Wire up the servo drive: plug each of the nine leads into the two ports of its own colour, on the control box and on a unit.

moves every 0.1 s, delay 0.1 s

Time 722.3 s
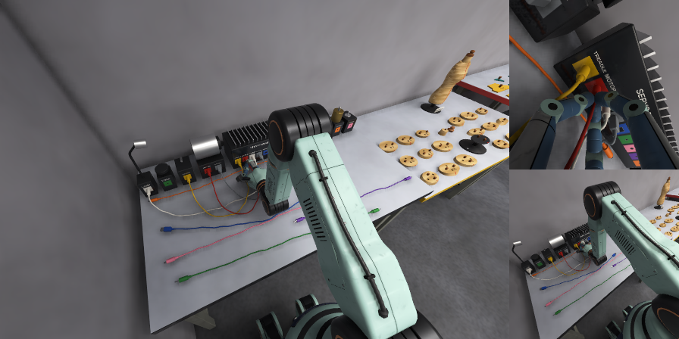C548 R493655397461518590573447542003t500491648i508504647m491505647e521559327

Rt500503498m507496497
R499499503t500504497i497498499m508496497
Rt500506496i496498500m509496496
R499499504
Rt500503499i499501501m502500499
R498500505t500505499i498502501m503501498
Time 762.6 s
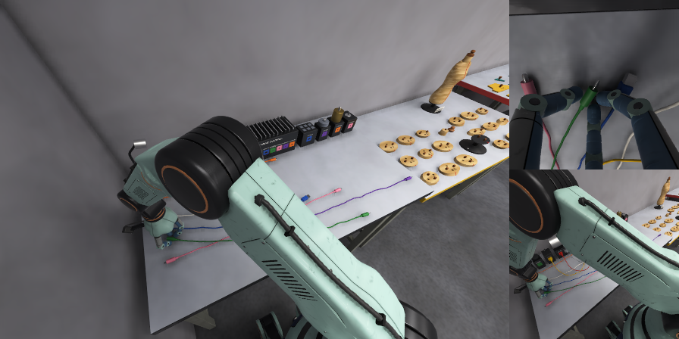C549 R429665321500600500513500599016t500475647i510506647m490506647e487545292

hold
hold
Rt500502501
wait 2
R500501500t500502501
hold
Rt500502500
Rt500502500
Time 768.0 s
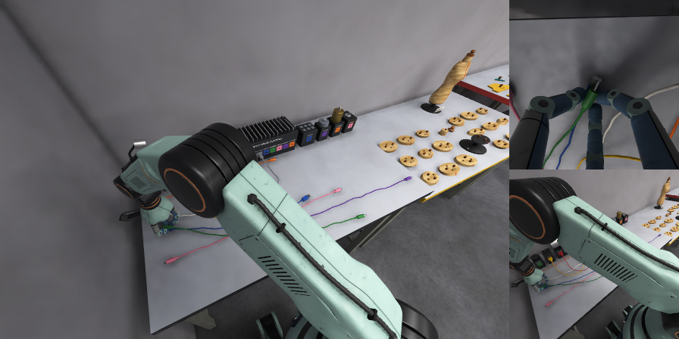C549 R424662330500600501512499599013t500480649i511505647m491507647e486549295

Ri499500499m497498500
hold
Ri502499500
Rt500498500i502500500m497499500
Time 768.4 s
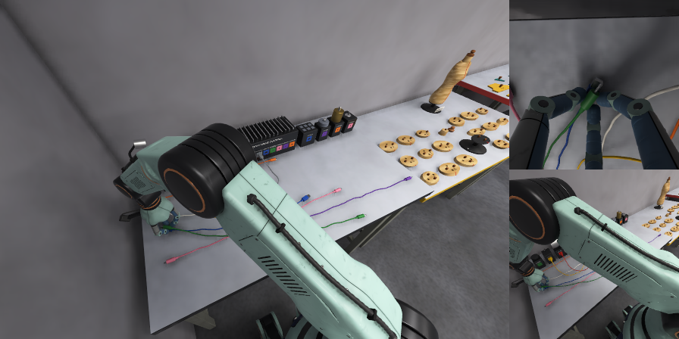C549 R424662329500600501512499599013t500480649i509507646m489506647e486549295

hold
Ri502501500m498500500
Rt500498499m498502500
Ri502502500m499503500
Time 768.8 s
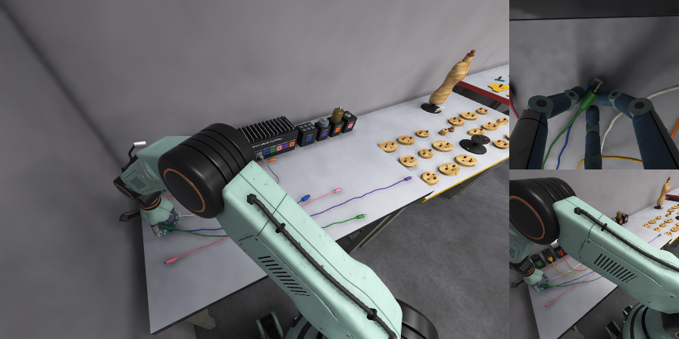C549 R424662329500600501512499599017t500478649i511507646m487505647e486549295

Rt500498499m500502500
Rt500498499i501501500
Rt500498499i501500500
hold
hold
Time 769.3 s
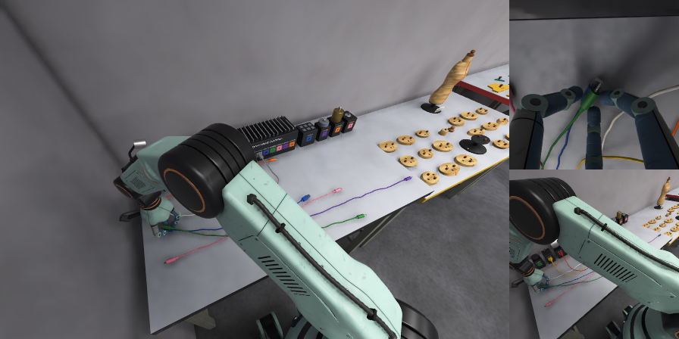C549 R424662329500600501512499599022t500475647i513508646m486508647e486549295

R500496500500500501500
R500492500501499502500t500501500
R501489499504497504500
R501488498506495507500
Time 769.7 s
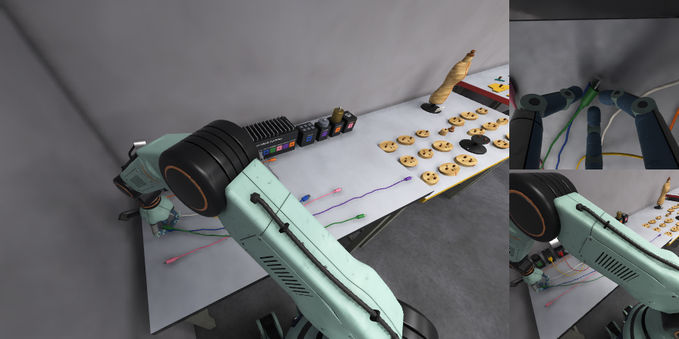C549 R424660329498600502511498599022t500475647i513508646m486508647e487548294

R502490499508493509500
R503493499509492510500
R504495498509492510500
R504496497508492511500
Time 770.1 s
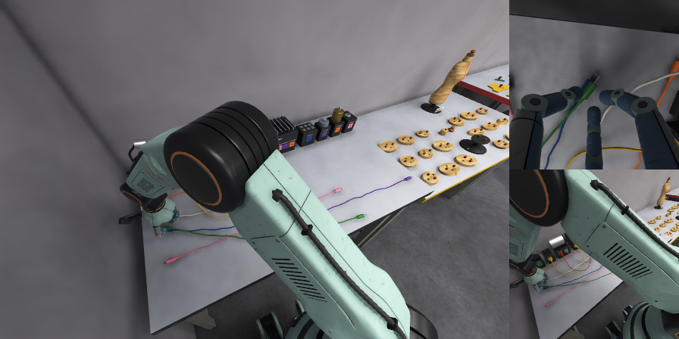C549 R424656329483598513501487599021t500476647i513508646m486508647e492539291

R505497498508491512500
R505499498508491512500
R505500498507491512500
R506500498506491512500
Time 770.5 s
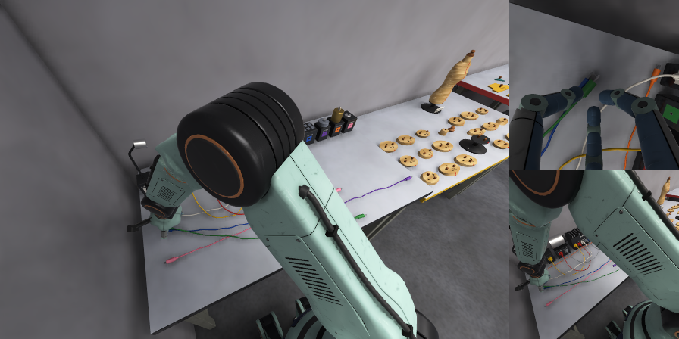C549 R426655328464591521492474596021t500476647i513508646m486508647e498533289

R506501498505492513500
R505502498505493514500
R505503498504493514500
R506503498503493514500
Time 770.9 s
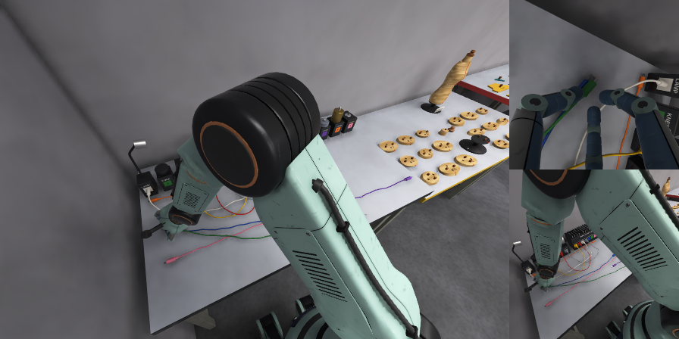C549 R428655328445580523487464592021t500476647i513508646m486508647e502531290

R507503498502493515500
R507504499502493516500
R506505500501494516500
R504506500500495515500
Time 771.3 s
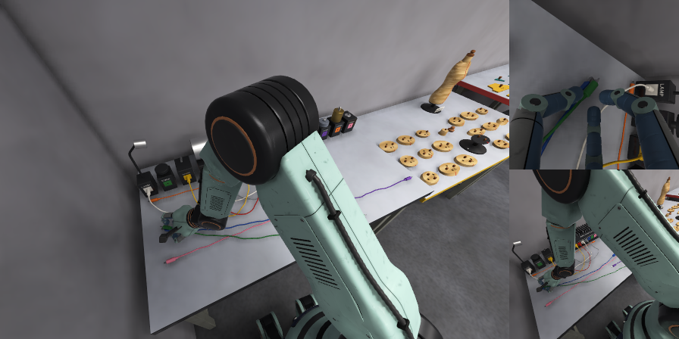C549 R430656327426564518486458590021t500476647i513508646m486508647e503534297

R503507499500496513500
R502506500500497510500
R501506500499498507500
R500506500499499505500
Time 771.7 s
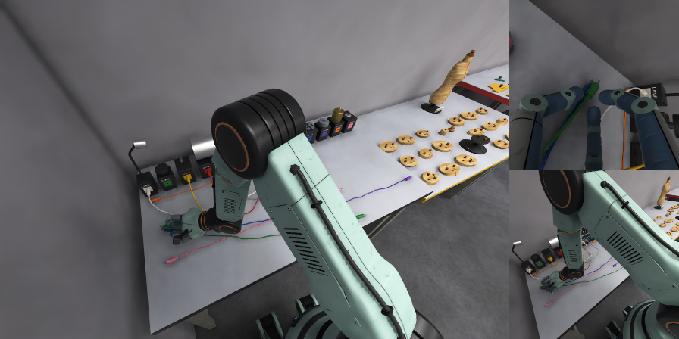C549 R431658326415551514489456589021t500476647i513508646m486508647e502542304

hold
R500501501
hold
hold
Rt500511500i503501501m502499500
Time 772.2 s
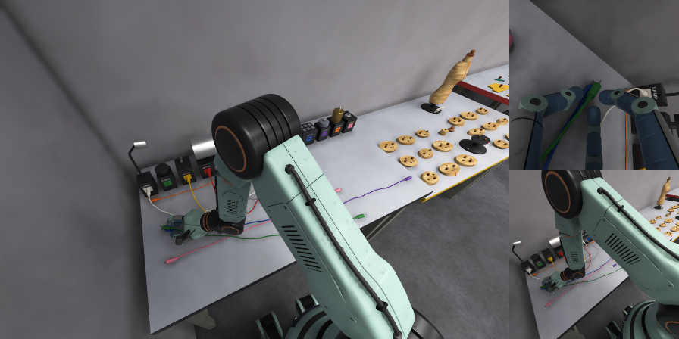C549 R431660327413548513489457589021t500476647i513508646m486508647e501545307

hold
Ri503501500
hold
hold
